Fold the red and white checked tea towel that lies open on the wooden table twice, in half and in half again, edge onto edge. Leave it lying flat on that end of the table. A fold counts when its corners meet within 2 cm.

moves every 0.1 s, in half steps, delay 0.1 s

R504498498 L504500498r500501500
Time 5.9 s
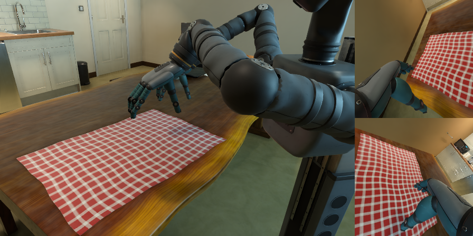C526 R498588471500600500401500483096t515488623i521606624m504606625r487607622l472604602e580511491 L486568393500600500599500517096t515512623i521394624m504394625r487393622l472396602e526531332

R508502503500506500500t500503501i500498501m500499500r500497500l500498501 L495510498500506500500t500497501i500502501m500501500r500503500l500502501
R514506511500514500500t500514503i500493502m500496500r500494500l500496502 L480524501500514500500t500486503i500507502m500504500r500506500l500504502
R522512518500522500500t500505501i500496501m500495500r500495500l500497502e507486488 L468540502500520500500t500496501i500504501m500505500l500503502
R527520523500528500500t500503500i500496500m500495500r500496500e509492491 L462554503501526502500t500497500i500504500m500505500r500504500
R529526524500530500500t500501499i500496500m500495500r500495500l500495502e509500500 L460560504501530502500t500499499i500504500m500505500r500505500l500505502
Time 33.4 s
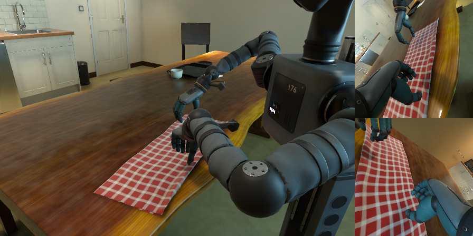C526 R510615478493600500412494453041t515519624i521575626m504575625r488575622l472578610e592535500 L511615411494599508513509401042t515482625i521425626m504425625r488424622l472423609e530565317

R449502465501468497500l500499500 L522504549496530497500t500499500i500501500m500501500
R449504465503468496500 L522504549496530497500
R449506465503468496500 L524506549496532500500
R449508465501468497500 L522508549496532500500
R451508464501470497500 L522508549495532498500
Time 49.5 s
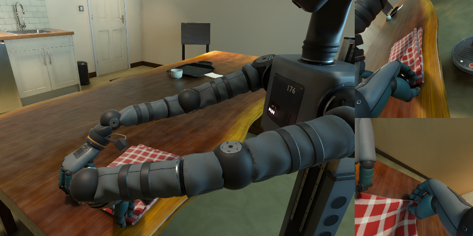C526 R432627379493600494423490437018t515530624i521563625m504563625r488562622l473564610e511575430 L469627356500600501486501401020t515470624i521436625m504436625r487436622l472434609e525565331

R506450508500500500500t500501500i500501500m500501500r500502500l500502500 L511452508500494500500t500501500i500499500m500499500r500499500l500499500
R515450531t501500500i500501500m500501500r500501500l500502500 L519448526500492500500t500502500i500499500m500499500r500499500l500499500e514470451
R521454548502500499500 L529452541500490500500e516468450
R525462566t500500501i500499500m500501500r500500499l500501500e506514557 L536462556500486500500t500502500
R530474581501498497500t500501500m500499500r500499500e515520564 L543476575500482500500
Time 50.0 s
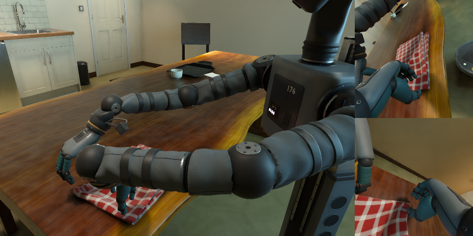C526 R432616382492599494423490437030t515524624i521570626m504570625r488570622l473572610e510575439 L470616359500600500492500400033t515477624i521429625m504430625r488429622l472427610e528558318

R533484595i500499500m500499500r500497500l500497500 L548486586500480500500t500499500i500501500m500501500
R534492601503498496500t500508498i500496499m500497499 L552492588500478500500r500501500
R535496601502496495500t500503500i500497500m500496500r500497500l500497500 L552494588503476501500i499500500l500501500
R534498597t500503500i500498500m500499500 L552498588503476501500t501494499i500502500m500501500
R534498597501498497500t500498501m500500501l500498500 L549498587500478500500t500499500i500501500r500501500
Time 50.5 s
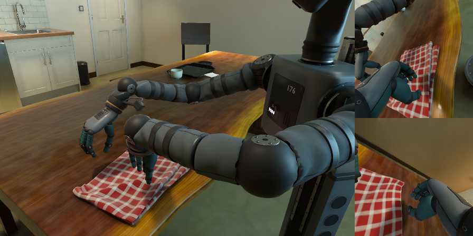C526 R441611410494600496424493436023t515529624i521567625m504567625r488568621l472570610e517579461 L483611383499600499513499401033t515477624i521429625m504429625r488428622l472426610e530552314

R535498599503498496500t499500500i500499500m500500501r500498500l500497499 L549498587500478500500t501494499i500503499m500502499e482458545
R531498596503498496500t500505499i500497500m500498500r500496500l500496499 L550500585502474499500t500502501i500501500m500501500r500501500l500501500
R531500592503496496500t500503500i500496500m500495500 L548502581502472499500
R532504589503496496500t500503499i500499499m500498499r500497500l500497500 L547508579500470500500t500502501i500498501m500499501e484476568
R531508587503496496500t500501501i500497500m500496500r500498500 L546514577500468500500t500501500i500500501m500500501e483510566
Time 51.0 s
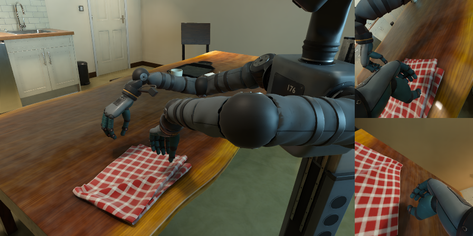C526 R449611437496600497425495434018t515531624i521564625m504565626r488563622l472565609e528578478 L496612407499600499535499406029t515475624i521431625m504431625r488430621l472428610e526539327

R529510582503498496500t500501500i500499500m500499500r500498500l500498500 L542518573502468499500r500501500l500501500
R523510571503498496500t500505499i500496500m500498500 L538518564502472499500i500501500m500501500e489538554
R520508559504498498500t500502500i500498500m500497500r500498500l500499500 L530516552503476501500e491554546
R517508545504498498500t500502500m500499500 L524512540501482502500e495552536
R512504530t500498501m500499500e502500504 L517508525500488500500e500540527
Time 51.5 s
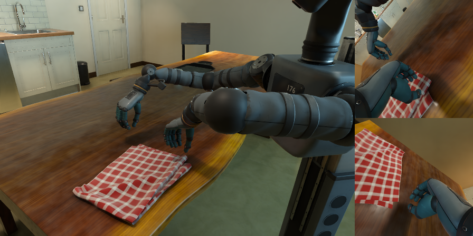C526 R456613457499600499427499432012t515534624i521561625m504562625r488561621l472563609e537575488 L506616425500600499556499417030t515476624i521431626m504431626r488431621l472428610e522547342

R508502512t500501500i500499500m500499500 L510504511e500522513
Rt501507498i500496499m500497499
R504498498t500501500i500499500m500499500
hold
R502500490500498500500 L501500502501502502500t500499500i500501500m500501500r500502500l500502500
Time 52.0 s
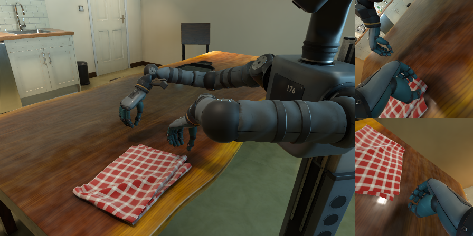C526 R457614462500600500427500431005t516538623i521558625m504559625r488560621l472562609e538575489 L508618430500600499562499422030t515476624i521431626m504431626r488431621l472429610e522552346

R499508471500494500500 L497502504501510502500t500494499i500504499m500502499e501522502
R497516453500492500500 L495506507500520500500t500496500i500504500m500504500r500503500l500504500e502532495
R494522441500488500500t500499500 L491510509500528500500t500498500i500502500m500501500r500503500e503532496
R496528442500486500500 L492510511502532499500t500495499i500503499m500502499r500505500l501505500e503532505
R497532453500486500500 L491510509502532499500t500498500i500504500m500504500r500503500e503534507
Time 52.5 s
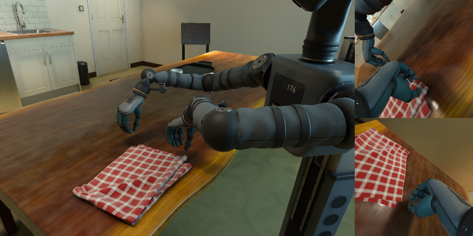C526 R456618454500600500432500427009t515535624i521559625m504559625r488560621l472562609e535578485 L507619432500600499551499414023t515472624i521435625m504434625r488434621l472432610e522557345

R499532467500486500500 L492512506501532502500t500497500i500504500m500505500r500505500l500506500e505536506
R500534482500490500500 L494514505501532502500t500498501r500505500e507540510
R503534492500494500500 L495514504500530500500t500497500i500505500m500505500r500505500l500505500e508538512
R505530496 L497514504501526502500t500496500m500505500r500504500e509536514
R504522498 L498510501501518502500t500496500i500504500m500505500e509530509
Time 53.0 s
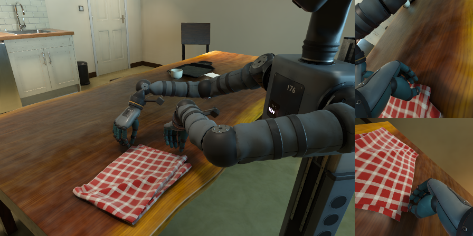C526 R455627446500600500440500420010t515534624i521559625m504559625r488560621l472562609e532582480 L504623434500600500526500403015t515468624i521439625m504439625r488440622l472439610e524567347

Lt500496500
L503500496500502500500t500499500m500501500
Lt500494498i500504499m500502499
Lt499500500i500501500m500501500
R502500499 Lt500494498i500503499m500502499
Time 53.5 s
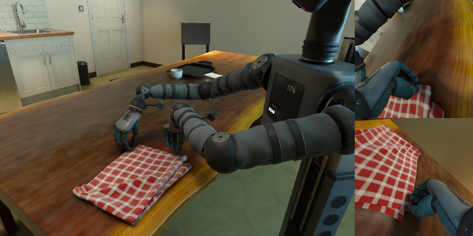C526 R456631446500600500440500420010t515534624i521559625m504559625r488560621l472562609e532583479 L503624434500600500515500401004t516463624i521444625m504444625r488443622l473441610e525570347

R502506499 Lt501490497i500504498m500503499
R504510500 Lt500501501i500499500m500499500
R505510502 L502500499m500498501
R507510505i500501500 Li500498501
R509508509t499500501
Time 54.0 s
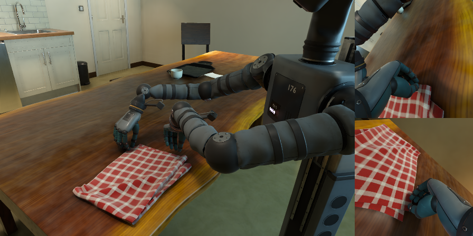C526 R456631446500600500440500420009t515534624i521559625m504559625r488560621l472562609e532583479 L503624434500600500515500401000t515459623i521446625m504446624r488443622l473441610e525570347

R509508514
R510506515t499498501i500500501
R511506514t498496501
Rt499495501
Rt499496501
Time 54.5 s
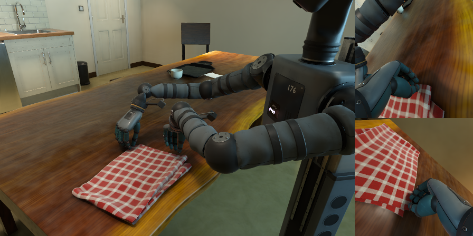C526 R457631449500600499440499420008t515536624i521560626m504559625r488560621l472562609e533583481 L503625434500600500515500401003t515462624i521444625m504444625r488443622l473441610e525570348

R505508502t499496501
hold
R505502502t499496501 L502504499
R507486501i500500499 L503516501
R513474505i500500499 L505524502
R528472516t500500499 L504522500
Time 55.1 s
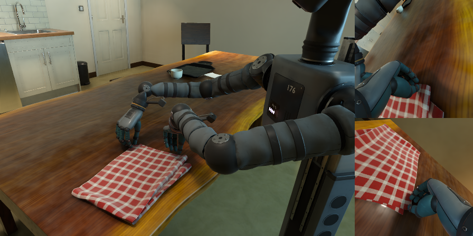C526 R457629449500600500440500420012t514532625i521559625m504559625r488560621l472562609e534582481 L503627435500600500515500401003t515462624i521444625m504444625r488443622l473441610e525571348

R540480523t501502499 L504514498
R540488523 L504506498
R533496517 L504502498
R524498513
R518498509
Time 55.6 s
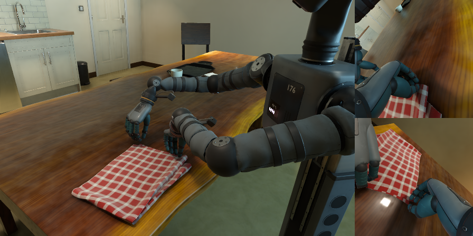C526 R466625455500600500440500420010t515534624i521559625m504559625r488560621l472562609e542579489 L504630435500600500515500401003t515462624i521444625m504444625r488443622l473441610e526573348

hold
hold
L502500499
hold
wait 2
L504502498
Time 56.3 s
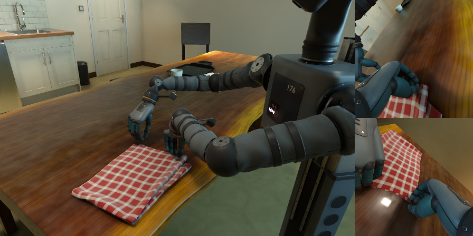C526 R467625456500600500440500420010t515534624i521559625m504559625r488560621l472562609e543578491 L504630435500600500515500401003t515462624i521444625m504444625r488443622l473441610e526574349

L504504498
L503504496
L505502493500502500500
L508502489500504500500
L511502486500504500500
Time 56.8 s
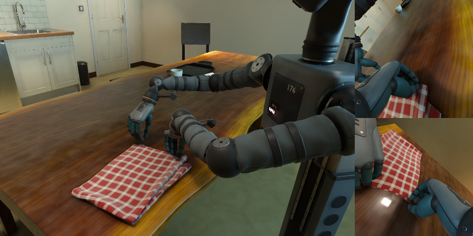C526 R467625456500600500440500420010t515534624i521559625m504559625r488560621l472562609e543578491 L504630435500600500514500401003t515462624i521444625m504444625r488443622l473441610e526574348

L513502480500504500500
L514502478500506500500
L515504480500506500500t500501500
L514504482500506500500m500499500
L509504487t501502500
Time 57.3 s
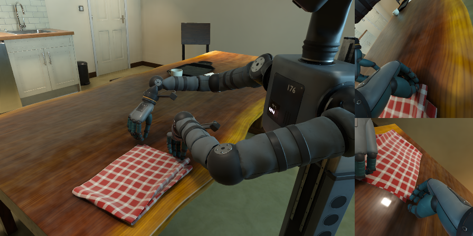C526 R467625456500600500440500420010t515534624i521559625m504559625r488560621l472562609e543578491 L507631431499600501509501400002t515461624i521444625m504444625r488443622l473441610e526574344

L505504493t501502501
Lt501503501
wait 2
R510500497505500502500 Lm500500501
R522504494515498504500 Lt501503501
R527508491521498506500
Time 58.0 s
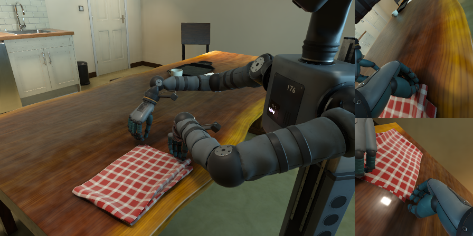C526 R468626456499600503440502420010t515534624i521559625m504559625r488560621l472562609e544578491 L507631430499600501508501400003t515461624i521444625m504444625r488443622l473441610e526575342

R522512491519500506500 Lt501503501
R515516495513500505500 Lt501503501
R507516497
R504512498502500499500
hold
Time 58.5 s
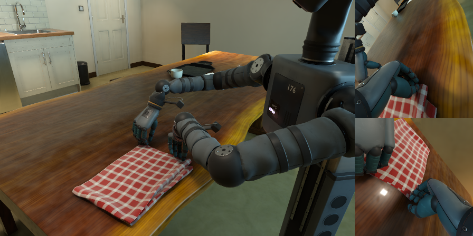C526 R472630455496599515441510420010t515534624i521559625m504559625r488560621l472562609e547576494 L507630430499600501508501400003t515462624i521444625m504444625r488443622l473441610e526575342

hold
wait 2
R502504499
R502508499 L504508494
R502510499
R503510501i500501501 L503506496497500499500m500499500
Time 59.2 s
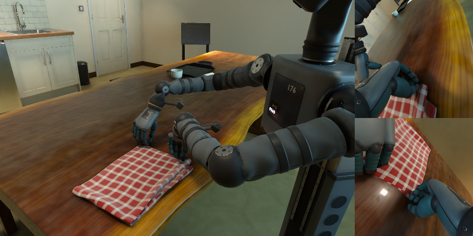C526 R472630455496599515441510420010t515534624i521558624m504559625r488560621l472562609e547577493 L507630430499600501508501400003t515462624i521444625m504444625r488443622l473441610e526575342

Ri500503502 L505506496
L505506493
Ri500505502 L509506491499502498500
L513504489500504500500
Ri501506502 L515504486500506500500t502504501
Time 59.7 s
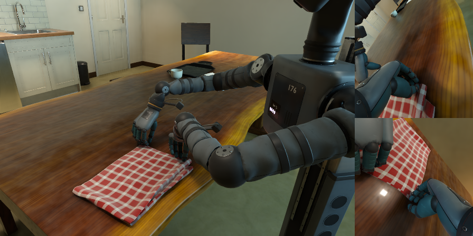C526 R472630455496599515441509420009t515534624i521556625m504559625r488560621l472562609e547577493 L508630429499600500507501400003t514462624i521444625m504444625r488443622l473441610e526575342

R505508502i501507502 L515506486
L514506489499504498500
R505508502i500507502 L513506489
Ri500508502 L511506490497502499500
hold
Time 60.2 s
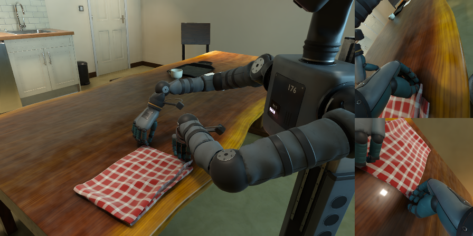C526 R472630455496599515441509420009t515534624i521557625m504559625r488560621l472562609e547577493 L511630427499600501503501400003t514462624i521444625m504444625r488443622l473441610e527575339

L505506496t503504501
Ri501508502 Lm500500501
R503506501 L503502496
R503488501i501509502 L503484496
R505466497502498499500t500498500i500511502m500502500r500502500l500502500 L502462495
R520448477498492501500i500505500 L489448477t499499500
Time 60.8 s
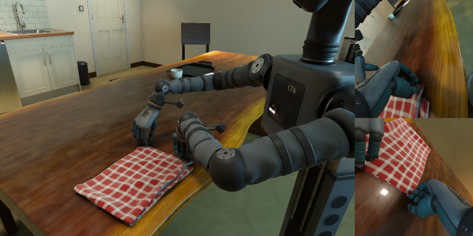C526 R472629455496599515441510420013t515534624i522565627m504559625r488560621l472562609e547577493 L511628427500600500503500400007t517465625i521444625m504444626r488443622l473441610e526574339

R539446457496484500500i500497499m500502500r500503500 L476448456t498497499m500501499
R550466442494476496500t500497500i500497499m500504500r500504500l500503500 L468464442
R553486434494472496500i500497499m500503500r500503500 L462486436502498499500
R556498433491470495500t500495500i499502499m500505500r500505500l500505500 L460498435
R556500433491468495500t500498500i500501500m500501500r500501500l500502500 L460502435
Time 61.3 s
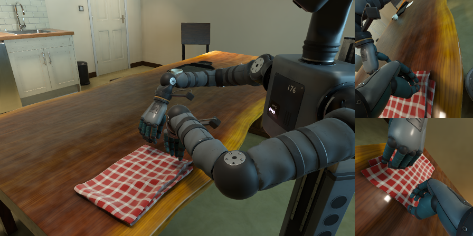C526 R483620442495599510458507409019t515530624i521564626m504564625r488565622l472566609e548573495 L503619413500600501504501400003t515463624i521444625m504445625r488443622l473441610e527569329

R556500433491468495500t500494500i500505500m500505500r500505500l500505500 L461502434
R558500432491468495500t500498500i500502500m500502500r500502500l500502500 L459502433498498501500
R558502432492468497500t500494500i500506500m500506500r500506500l500506500 L459502433e508494476
R556502433492470497500t500499500i500502500m500501500r500501500l500501500 L459502433499498498500e509494478
R556502433491470495500t500494500i500506500m500506500r500506500l500506500 L461502432e507498483
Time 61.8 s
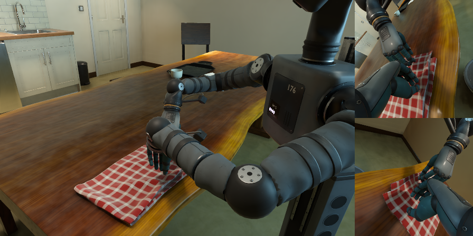C526 R497620425497600502485501401029t515525624i521569625m504569625r488569622l472571609e546578493 L492620397500600500505500400003t515463624i521444625m504445625r488443622l473441610e530569320

R554504434491468495500t500498500i500501500m500501500r500501500l500501500 L462504436e506500488
R549510441492472497500t500493500i500506500m500507500r500506500l500506500 L466508443500498500500
R542516449494476496500t500498500i500501500m500501500r500501500l501501500 L469512450
R534518459495482498500t501495500i500505500m500505500r500505500l501505500 L478516459
R525516470496488500500 L486514471
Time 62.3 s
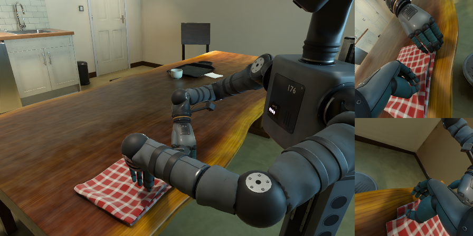C526 R511623406501600494514494401041t514518624i521575626m504575625r488575622l472577609e543586486 L481622379501600500506500400003t515463624i521444625m504445625r488443622l473441610e532569316

R516510483497492499500l500503500 L492508484
hold
Rt500499500
hold
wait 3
R500502500
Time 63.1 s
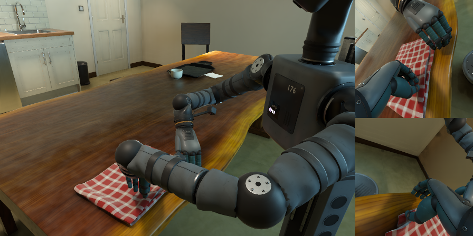C526 R514625403502600492519492402048t515515624i521578626m504578625r488579622l473581609e542588483 L479624376501600500506500400003t515463624i521444625m504445625r488443622l473441610e532570317

hold
hold
hold
R502510499 L504510503
R502520499 L504522505
R502520499 L504524505
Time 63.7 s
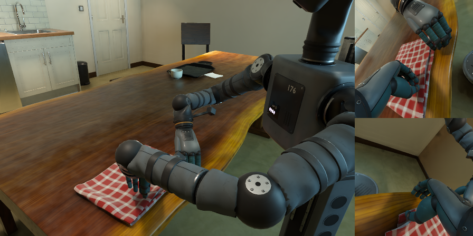C526 R514626404502600492519492402048t515515624i521578626m504578625r488579622l473581609e542589483 L479624377501600500506500400003t515463624i521444625m504445625r488443622l473441610e532571317

R502516499 L504516505
L504508503
hold
hold
hold
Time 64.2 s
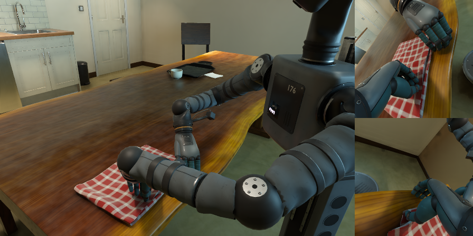C526 R513629404502600492519492402048t515515624i521578626m504578625r488579622l473581609e543590483 L480628378501600500506500400003t515463624i521444625m504445625r488443622l473441610e532573318

R504504498t500501500
R504510498
R504512498
hold
R503510501
R503508501
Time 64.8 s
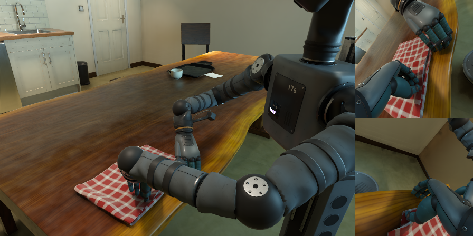C526 R514630403501600493519493402048t515515624i521578626m504578625r488579622l473581609e543590483 L480628378501600500506500400003t515463624i521444625m504445625r488443622l473441610e532573318

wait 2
R504506498 L502502499
L502510499
L502510499
L504502498
Rt500501501 L503500496
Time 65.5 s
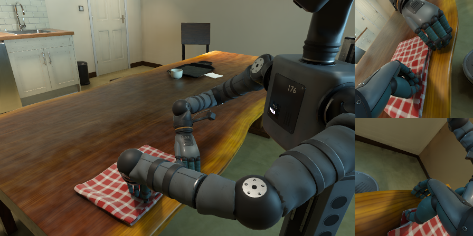C526 R513630404502600493519493402048t515515624i521578626m504578625r488579622l473581609e543590483 L479630378501600500506500400003t515462624i521444625m504445625r488443622l473441610e532573319

L500502496
L497502495
L495502489500502500500
L491502486
R502506499 L489502483500502500500t499501501
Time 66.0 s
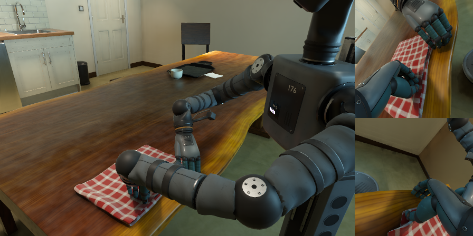C526 R514630404502600493519493402048t515515625i521578626m504578625r488579622l473581609e543590483 L479630377501600500505500400002t515461624i521444625m504445625r488443622l473441610e532573319

Rt501501500 L489502483m500499500
L489502481498502501500
L489502483t499502501
Rt500501499 L491502486501502502500
L495502489t499503500i500501500
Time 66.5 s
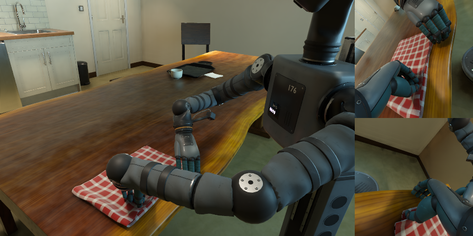C526 R513630404502600493519493402047t515516625i521578626m504578625r488579622l473581609e543590483 L476630373501600500504500400002t515461624i521444625m504444625r488443622l473441610e531573321

hold
L500502496498500501500
Rt500500501
R504506498
Li499502499
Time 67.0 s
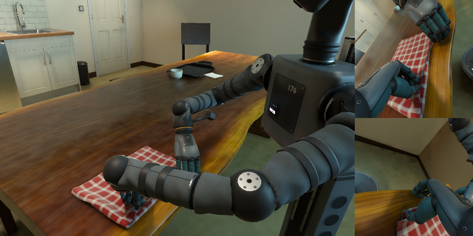C526 R513630404502600493519492402047t515516624i521578626m504578625r488579622l473581609e543590483 L475630372501600501503500400004t515463624i521444626m504444625r488443622l473441610e530573322

L500504496
L499504494
Rt500499500 L497504490498502501500t500501501
L494504487i500501500
L493504486500502500500m500501501
L492504484500504500500
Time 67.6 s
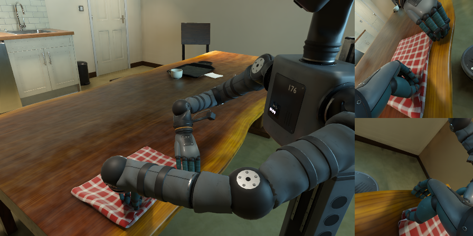C526 R513630404502600493519493402047t515516624i521578626m504578625r488579622l473581609e543590483 L474630371501600500502500400003t515461625i520444625m504444625r488443622l473441610e530573323

L492502484t500503500m500501500
L493504486i501501500
Li501500500
L500502496498500501500
Lt499503501
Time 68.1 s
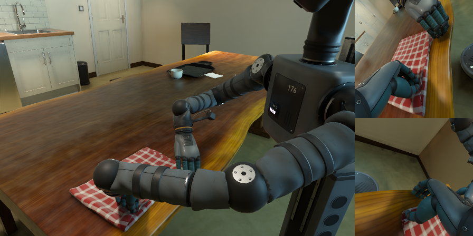C526 R513630404502600493519493402047t515516624i521578626m504578625r488579622l473581609e543590483 L472630369501600501500501400003t516462624i521445625m504444625r488444622l473441610e529572325

hold
hold
R509492496 L503488496i499500500
R514470493i500499500m500499500r500499500l500499500 L503466496
R501452506500506500500t501503500i500498500r500495500l500495500 L512448510t499500500
R475448532503514501500t501509499i500496499m500498499r500494500l500494500 L526444530500498500500t500498499
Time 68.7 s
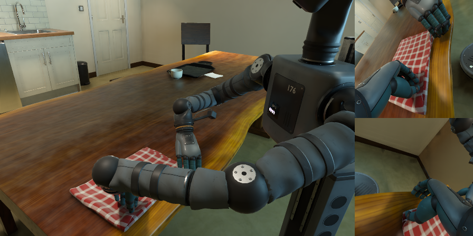C526 R514627403502600493519492402048t515515624i521578626m504578625r488578622l473581609e543589483 L471627368501600500500500400005t515464625i521445625m504444625r488444622l473441610e529571324

R456460552505520502500t500505500i500496500m500496500r500497500l500497500 L534458548500496500500
R449482560506526504500t500504500i500497500m500498500r500496500l500496500 L539480557500496500500
R447496561508530503500t499500500m500498500r500498500l500498500 L541494558500494500500
R451500559508532503500r500497500l500497500 L541500558500494500500e502500499
R456500555509534505500t500505499i500497500m500498500r500497500l500497500 L541500558501494502500
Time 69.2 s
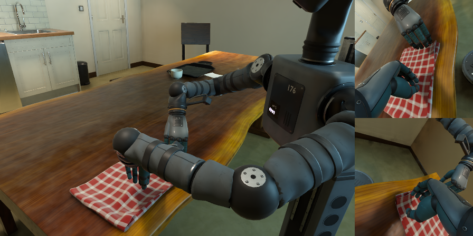C526 R505619415499600497501497400037t515521624i521573625m504575625r488572622l473574609e544581490 L479618379501600499502499400003t515462624i521445625m504445625r488444622l473441610e530569319

R456502555509534505500t500502500m500498500 L542500560501494502500
R456502557509532505500t500503500i500495500m500496500r500496500l500496500 L545502560502494499500
R455502558511532504500t500502501i500495500m500495500r500496500 L543502561502494499500
R455502558511534504500t500503500i500495500r500495500l500495500 L543502561500494500500
R454502556509534505500t500504500i500495500m500495500r500496500l500496500 L543502561501494502500
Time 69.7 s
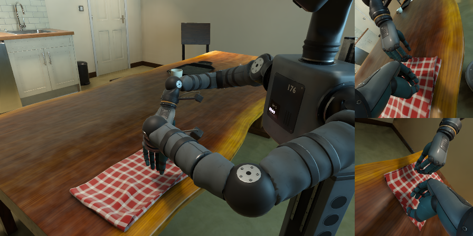C526 R490620433497600506467505406029t515525624i521568625m504570625r488567622l472569609e548575495 L491619398500600499509499400003t515462624i521445625m504445625r488444622l473441610e529569321

R458506556508528503500t500504500i500495500m500495500r500496500l500495500 L543506557501494502500
R459510553506524504500t500504500i500495500r500497500 L542508555500494500500e489498532
R464512544506518504500t500504500i500496500m500495500r500497500l500497500 L534510548
R472514534505512502500t500504500m500495500 L526512534
R485510519503508501500t500504500 L519510520
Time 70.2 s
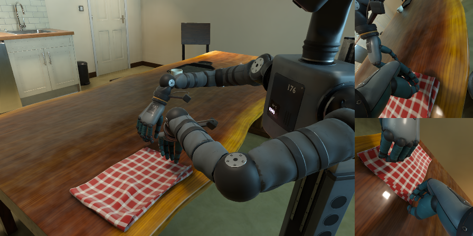C526 R477622449497599514444510418016t515530624i521561625m504563625r488561622l472563609e548573495 L501621414500600499514499401003t515462624i521445625m504445625r488444622l473441610e527569329

Rt500504499i500497499m500500499
Rt500501500i500499500m500499500
Rt500504499i500498499m500499500
Rt501509498i500496499m500497500
Rt500499500i500501500m500501500
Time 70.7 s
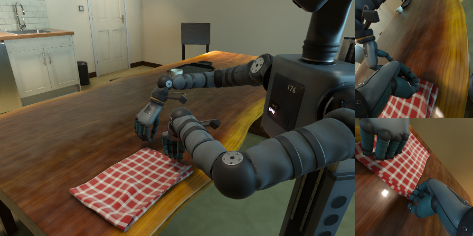C526 R475623451497599515441510420009t515535624i521558625m504560625r488560622l472562609e547574495 L503622417500600499514499401003t515462624i521445625m504445625r488444622l473441610e527570331

R505498497m500501500 L502500499500498500500
R519498484501504502500 L504500503
R532500474501510502500 L507502505
R537504471501512502500 L509504505
R537506466504512503500e513514500 L509506505503500501500
